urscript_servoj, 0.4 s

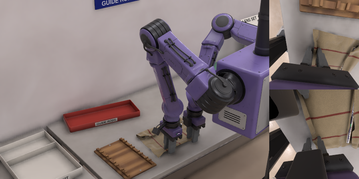R joints 104 -3 49 111 -79 -56 49, 310 26 813, 5 -1 -100, 97 -22 5, 24. L joints 125 3 18 131 -110 -20 26, 329 157 813, 6 -1 -100, 97 -22 6, 20. Torso joints 785. Base. Camera -566 1211 1815, 64 -61 -46, -70 -71 -2
servoj([1.8169, -0.0503, 0.8550, 1.9457, -1.3761, -0.9772, 0.8573]) # right
rq_move(189) # right
servoj([2.1814, 0.0512, 0.3058, 2.2781, -1.9239, -0.3492, 0.4498]) # left
rq_move(200) # left
set_torso([0.785])
set_base([0.000, 0.000, 0.0000])

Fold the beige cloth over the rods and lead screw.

servoj([1.8137, -0.0408, 0.8529, 1.9335, -1.3662, -0.9786, 0.8328]) # right
rq_move(211) # right
servoj([2.1824, 0.0369, 0.3021, 2.2591, -1.9032, -0.3310, 0.4263]) # left
rq_move(220) # left
set_base([0.000, 0.000, -0.0001])
